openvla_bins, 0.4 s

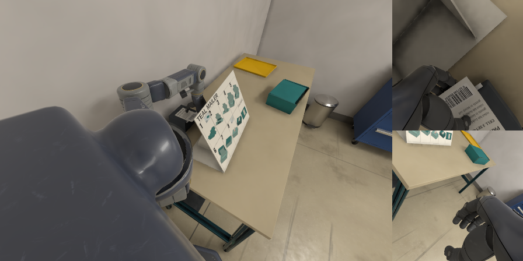R 386 396 277, 2 59 81, 13 -80 58, 39, tips 15 20 125, 21 74 125, 4 74 125, -12 75 122, -27 77 109. L -27 -84 840, -47 34 81, -70 -71 -11, 42, tips 15 -19 124, 21 -76 126, 4 -77 125, -12 -76 122, -27 -78 109. Base. Head 58 47. Camera 1497, 0 -68 -73

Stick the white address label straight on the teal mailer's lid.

128 128 128 128 128 128 105 128 128 128 128 128 128 128 128 128 128 128 128 128 128 128 131 124 120 128 128 128 47 128 125 129 128 135 128 128 136 128 128 137 128 128 136 128 128 128 128 128 128
